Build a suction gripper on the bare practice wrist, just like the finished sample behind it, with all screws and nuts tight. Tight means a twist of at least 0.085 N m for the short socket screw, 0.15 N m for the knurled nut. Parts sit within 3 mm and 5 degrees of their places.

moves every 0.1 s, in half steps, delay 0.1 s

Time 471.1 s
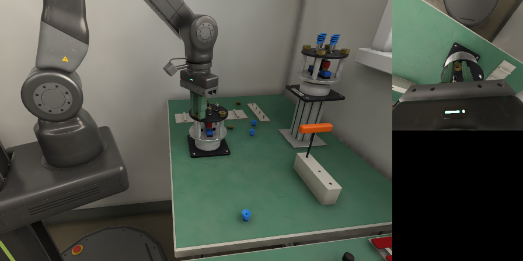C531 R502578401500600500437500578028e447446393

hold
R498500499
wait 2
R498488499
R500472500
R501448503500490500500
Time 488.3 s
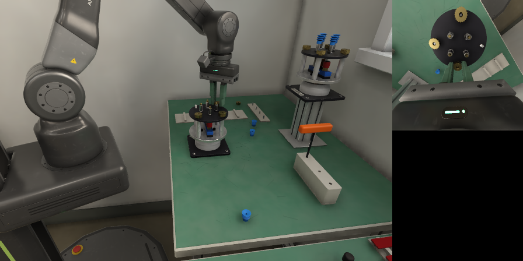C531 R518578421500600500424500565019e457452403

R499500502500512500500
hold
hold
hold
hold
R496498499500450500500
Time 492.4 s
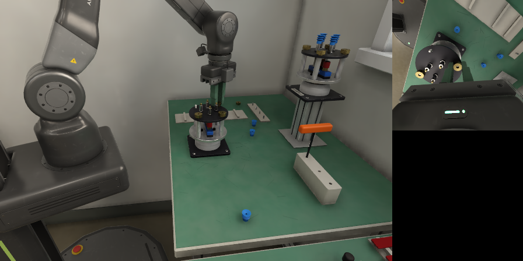C531 R518578421501600500587499549019e457451403

R497500497500618500500
R497500497500620500500
R497500497500620500500
R497500497500618500500
R494500498500618500500
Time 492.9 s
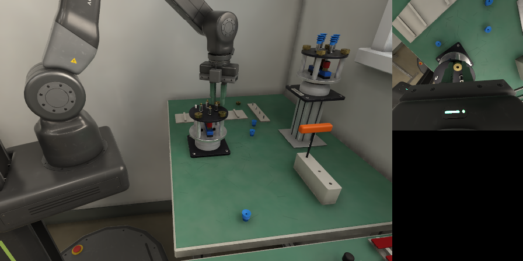C531 R518578421501600500582499442019e457451403

R494500498500618500500
R494500498502618501500
R494500498502618501500
R494500498501618503500
R494500498501618503500
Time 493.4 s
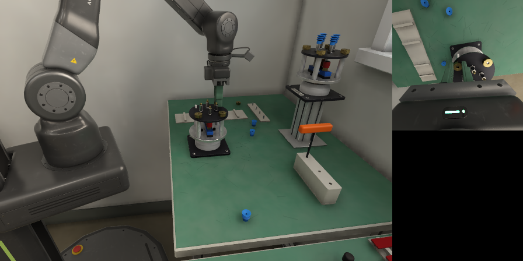C531 R518578420501600500484500401019e457451403

R494500498500620500500
R494500500500620500500
R494500500502618501500
R496500500502618501500
R496500500500618500500
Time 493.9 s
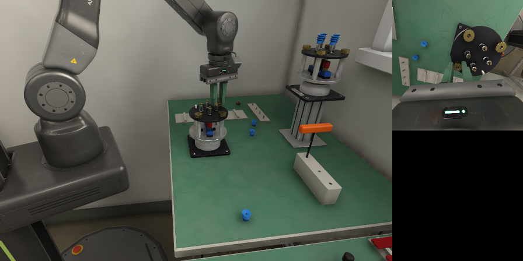C531 R518578420500600500404500472019e457451403

R496500500500610500514
R496498500500576500509
R496498499500528500500
R496498499502462501500
R498498499500408500500
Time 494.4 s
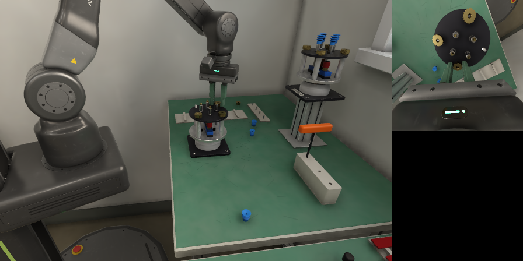C531 R518578420500600500406500534028e457451403

R498498499500386500500
R497500501500382500500
R500500500500382500500
R500500500500382500500
R500500500500382500500
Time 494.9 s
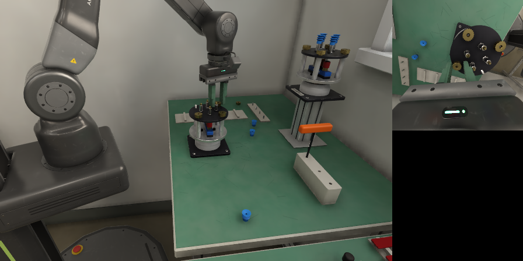C531 R518578421500600500425500433028e457452403

R499500497500382500500
R499498497500380500500
R498498499500380500500
R498498499500382500500
R498498499500382500500
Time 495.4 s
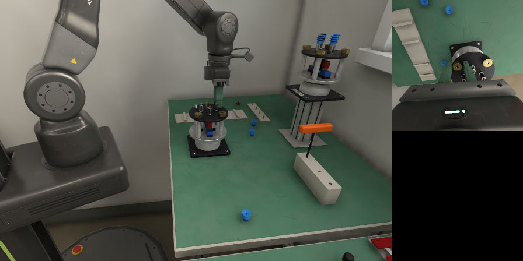C531 R518578420500600500528500404028e457452403

R498500499500382500500
R498500499500382500500
R498500499500382500500
R496498499500382500500
R496498499500382500500
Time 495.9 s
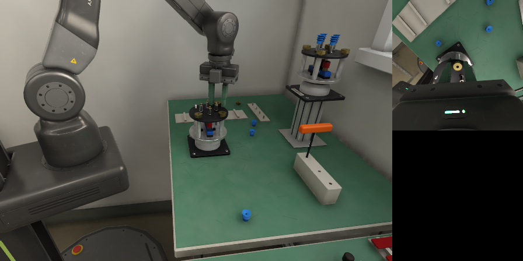C531 R518578420500600500599500484028e458452403

R498500499501382498500
R498500499501382498500
R498498499500382500500
R500498500500382500500
R500498500500382500500
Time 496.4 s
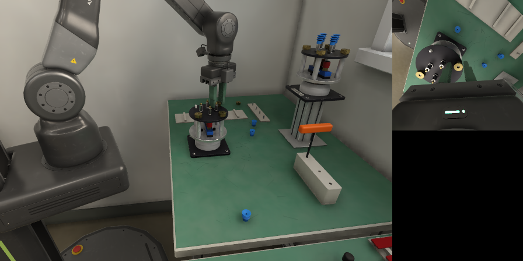C531 R518578421500600500557500582028e458452403

R498498499500382500500
R498498499500388500472
R498498499500424500500
R497498501501464498500
R497498501501488498500
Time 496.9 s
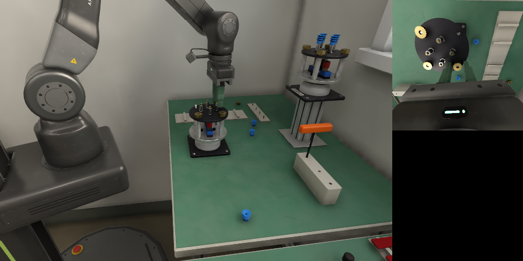C531 R518578421500600500471500596022e457452403

hold
hold
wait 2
R498500499500550500500
R498500499500600500500
R498500499500616500500
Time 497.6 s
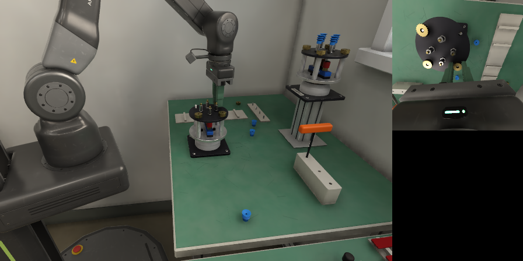C531 R518578421500600500494500600019e457452403

R498500499500616500500
R496500499500616500500
R496500499500618500500
R496500499500618500500
R496500499500616500500
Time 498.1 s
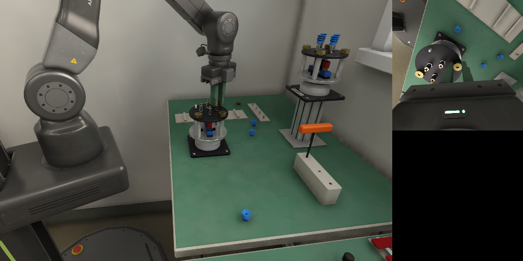C531 R518578421500600500587500550019e457452403

R496500499500616500500
R496500499500616500500
R496500499500618500500
R496500499500618500500
R496500499500616500500
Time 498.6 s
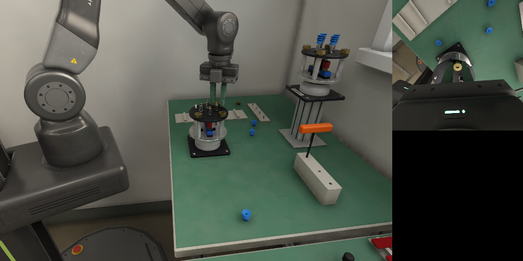C531 R518578421500600500583500445019e457452403

R496500499500616500500
R496500499500618500500
R496500499500618500500
R496500499500616500500
R496500499500616500500
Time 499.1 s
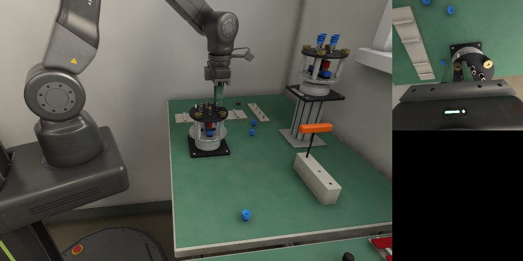C531 R518578420500600500488500401019e458452403

R496500500500618500500
R496500500500618500500
R496500500500616500500
R496500500500616500500
R496500500500616500500
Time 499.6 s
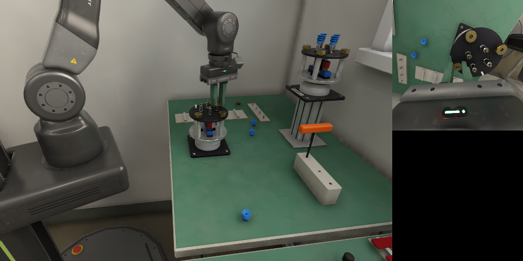C531 R518578420500600500406500466019e458452403

R496500500500616500500
R496500500500618500500
R496500500500610500514
R497500501500574500509
hold
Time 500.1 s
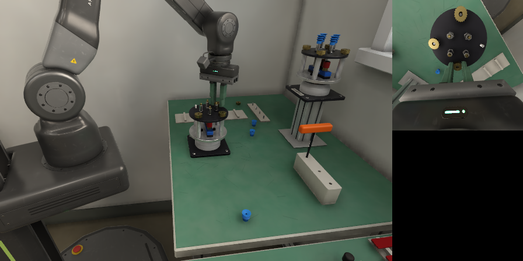C531 R518578421500600500424500565023e458452403

R498498499500462500500
R498498499500408500500
R498498499500386500500
R498498499500382500500
R499498497500382500500
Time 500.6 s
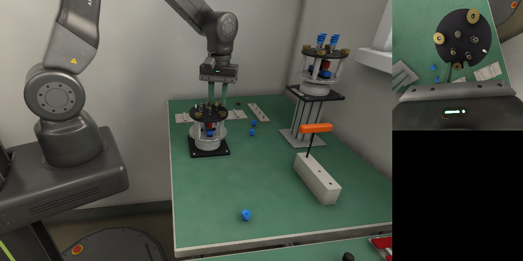C531 R518578421500600500400500509028e457452403

R499500497500382500500
R498500499500382500500
R497500501500382500500
R498500499500382500500
R499500497500380500500
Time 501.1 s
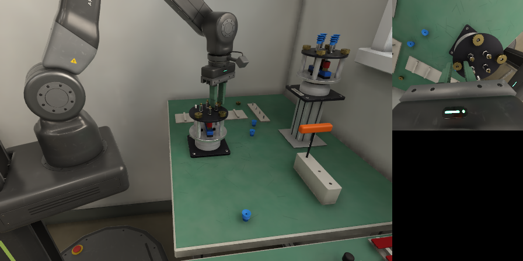C531 R518578421500600500448500414028e457452403

R499498497500380500500
R498498499500382500500
R498498499500382500500
R498498499500382500500
R500498500500382500500
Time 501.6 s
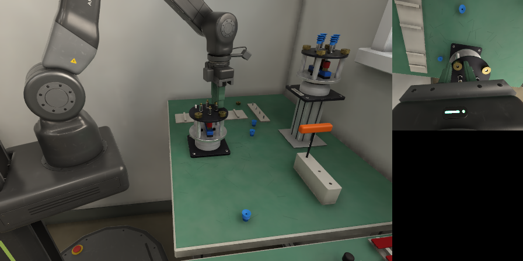C531 R518578420500600500555500417028e457452403

R500498500500382500500
R498500499500382500500
R498500499500382500500
R498500499500382500500
R496500499500382500500
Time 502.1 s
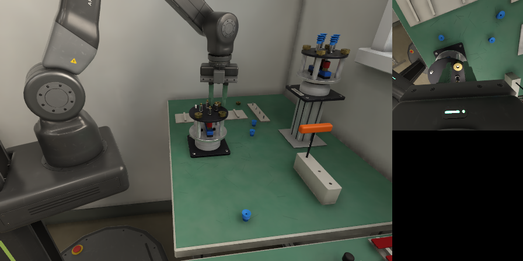C531 R518578421500600500599500514028e458452403

R496500499500382500500
R498498499501382498500
R498498499501382498500
R498498499500388500472
R498498499500424500500
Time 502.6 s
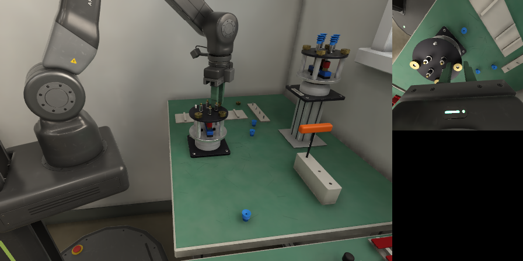C531 R518578421500600500531500595028e458452403

hold
R498498499500538500500
R498500499500592500500
R500500500500614500500
R498500499500618500500
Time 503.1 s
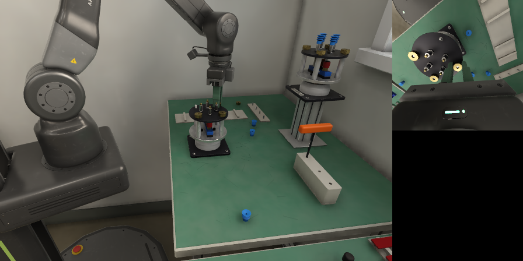C531 R518578421500600500551500586020e458452403

R499500497500620500500
R499500497500618500500
R497498497500618500500
R497498497500618500500
R497498497500618500500
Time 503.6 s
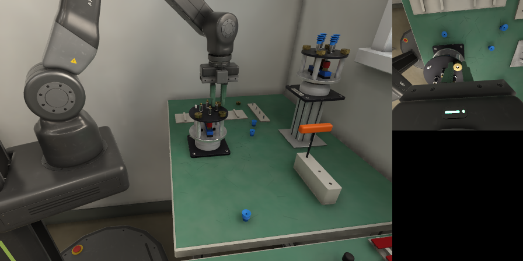C531 R518578421501600500600499491019e457452403

R497498497500618500500
R495498496499620502500
R494498498499620502500
R494498498500618500500
R494498498500618500500
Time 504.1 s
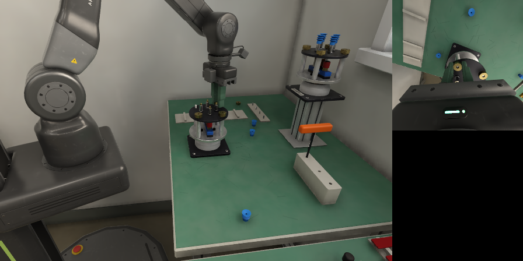C531 R518578420500600500535500406019e457452403

R494498498499618502500
R494498498501620503500
R496498499502620501500
R499498497500620500500
R499498497500620500500
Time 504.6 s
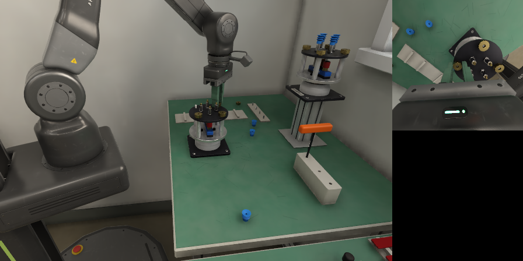C531 R518578421500600500431500427021e458452403

R497498497500620500500
R497498497500620500500
R496498499500620500500
R496500499500620500500
R496500499500612500508
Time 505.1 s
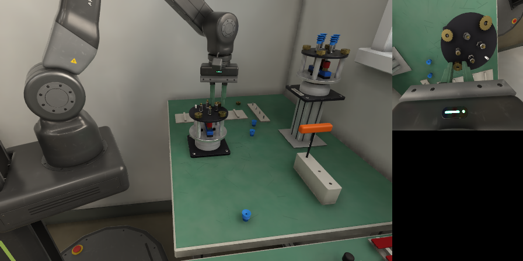C531 R518578420500600500405500530020e458452403

R498500499500578500500
R497500501500538500500
R497500501500514500500
hold
R498498499
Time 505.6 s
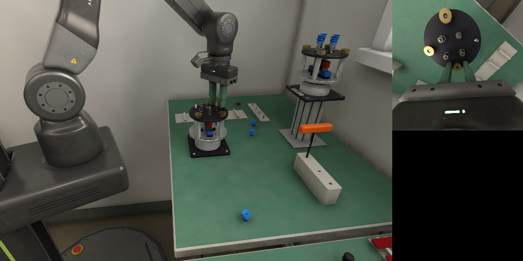C531 R518579421500600500430500572028e458452403

hold
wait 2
R498488499
R499474502500498500500
R504458512500484500500
R510452530500468500506
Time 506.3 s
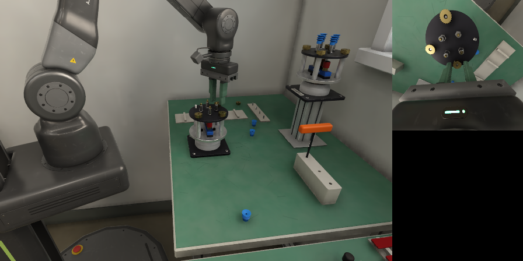C531 R518573422500600500427500568028e455450402

R521474553500444500500
R530502573500424500500
R533522583500416500500
R531530582500414500500
R532532579500414500500
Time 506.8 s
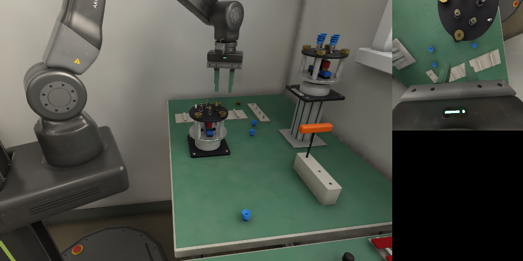C531 R526574441500600500400500506034e461456412

R535534577502414501500
R535536577502414501500
R532536579503414499500
R532536579503416499500
R534536579500416500500
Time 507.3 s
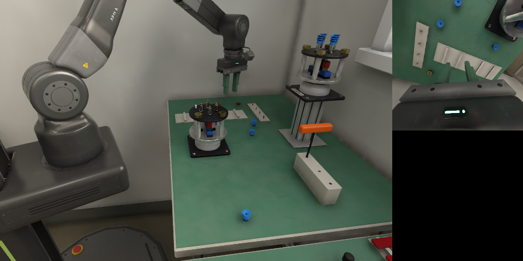C531 R536584463499600500427499432034e471469427

R536538580500414500500
R535540577503414499500
R535540577503416499500
R533540577500418500500
R531544572500424500500
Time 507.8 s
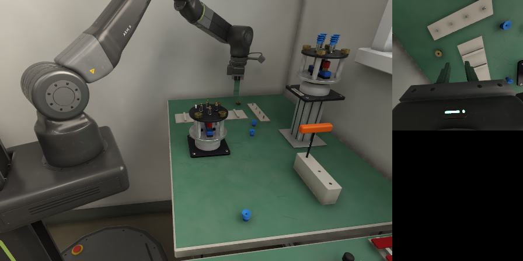C531 R545595485499600499499499400034e480488442

R525546563503432499500
R515542544503452499500
R509534523501472498500
R505522508501488498500
R500512500
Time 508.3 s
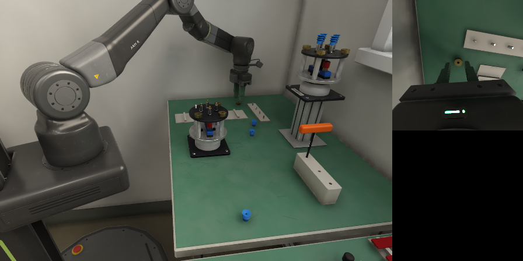C531 R550606496500600499538499407034e483502449

R500504496
R500502496
hold
hold
hold
hold
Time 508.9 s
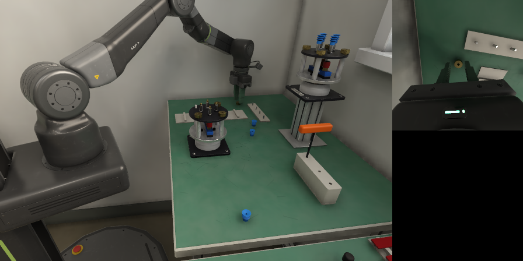C531 R550607495500600499537499407034e484502449

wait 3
R499498497
hold
hold
R500502496
R500506494
R498510495
R497512497500500500466
R499508497
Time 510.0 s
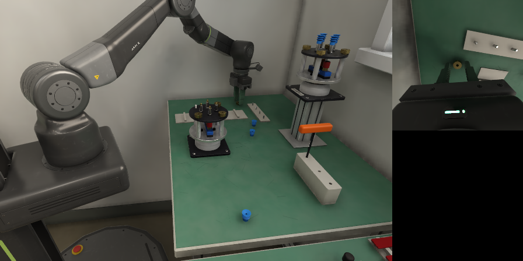C531 R550609495500600499537499407034e484503450

R501502496
hold
hold
hold
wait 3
R499488497500498500500
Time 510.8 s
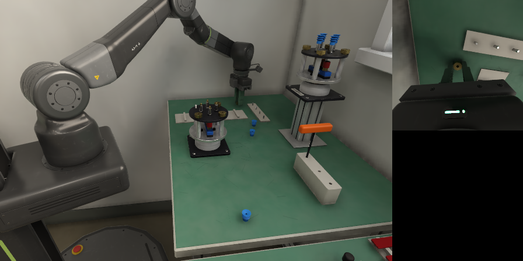C531 R550610495500600499537499407021e484503450

R496472494500494500500
R487452482500480500500
R479438466500464500500
R468428449500446500500
R461426438499430502500
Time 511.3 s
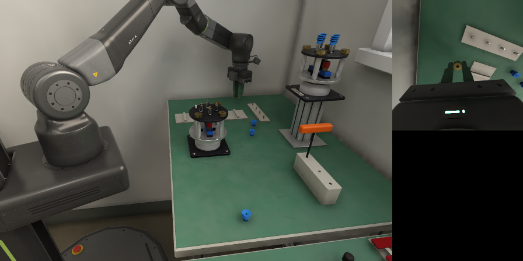C531 R546597488501600500561499421021e480490444

R457432432499420502500
R454442429499416502500
R453446426500416500500
R453446426500416500500
R451450426498414499500
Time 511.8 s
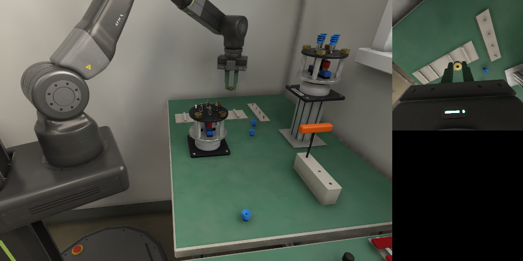C531 R534581469501600500599499487021e469468429

R451458428498412499500
R451462428499412502500
R453464426499412502500
R454468425500412500500
R452470424498412499500
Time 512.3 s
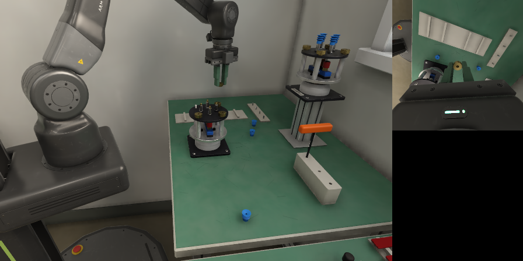C531 R521571449500600501576499565021e457455414

R450474423498412499500
R448478422500410500500
R448482422499410502500
R450488423499412502500
R454504429500416500500
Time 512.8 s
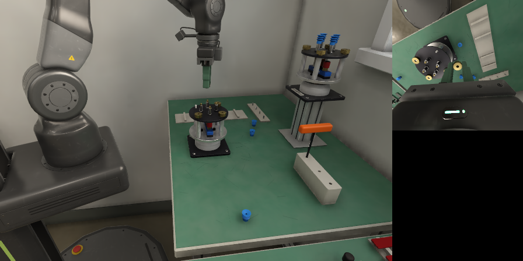C531 R507566428500600501502499600021e444446399

R460520438498426499500
R472530455498450499500
R484534475500474500500
R491528490500488500500
R496516499
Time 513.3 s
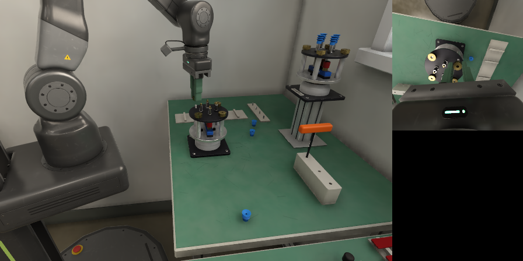C531 R500573418500600500462500592021e443445397

R499506502
hold
R498502499
hold
hold
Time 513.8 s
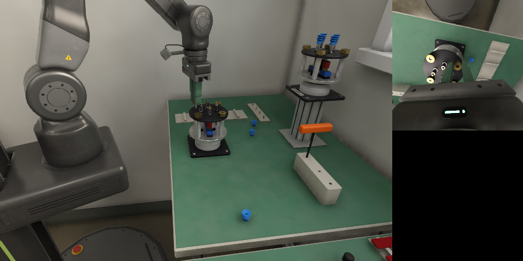C531 R500574418500600500462500592021e443446397

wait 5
R499500502
hold
hold
hold
R498502499
R497506501
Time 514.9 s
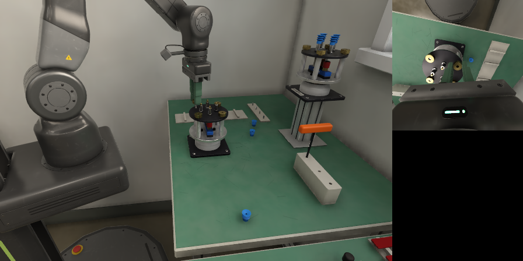C531 R500575419500600500462500592021e444446398

R497506501
R498504499
R498502499
R498502499
R498502499
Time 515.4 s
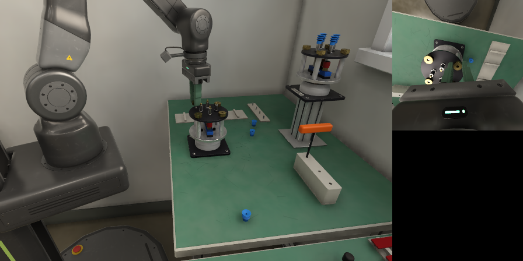C531 R500576419500600500462500592021e445446399

R498502499
R498502499
R500502500
R500504500
R500504500
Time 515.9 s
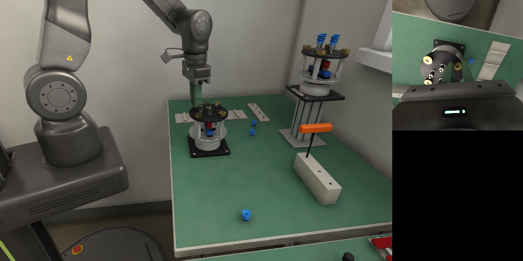C531 R500577419500600500462500592021e445447399

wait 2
R498500499
R498496499
R498488499
R498480499
R497478501
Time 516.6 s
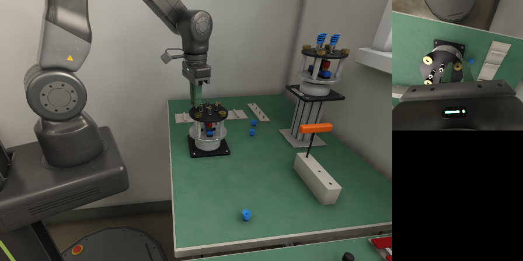C531 R500577419500600500462500592021e445446399

R497480501
R497482501
hold
hold
hold
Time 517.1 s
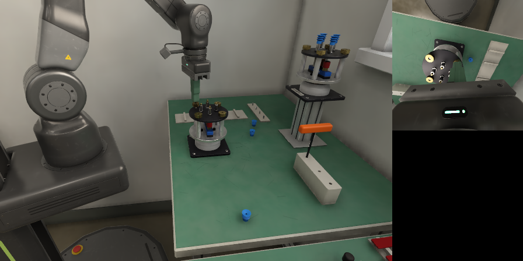C531 R500574419500600500462500592000e443445397

hold
hold
R498500499500500500529
hold
hold
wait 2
